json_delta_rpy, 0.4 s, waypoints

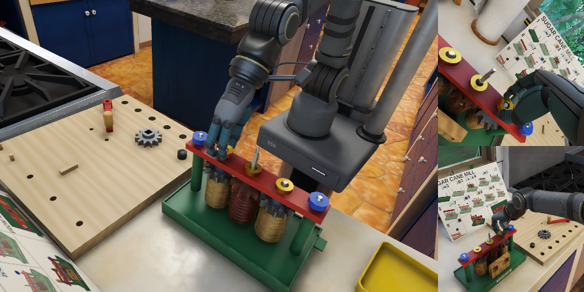R 521 37 163, 0 0 -100, 99 11 0, 21, tips 13 22 104, 18 55 106, 3 56 105. Base. Camera 846 267 471, -63 -48 -61, -67 74 11

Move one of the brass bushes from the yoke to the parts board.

{"arm": {"position": {"x": 0.8, "y": 0.2, "z": 12.6}, "grip": 0.08, "thumb": {"thumb_x": 1.0, "thumb_y": 8.0, "thumb_z": -2.0}, "index": {"index_x": -1.1, "index_y": -6.9, "index_z": -2.0}, "middle": {"middle_x": 0.1, "middle_y": -1.8, "middle_z": -0.6}}, "base": {"forward": 0.2, "left": 0.0, "turn_left": 0.0}}
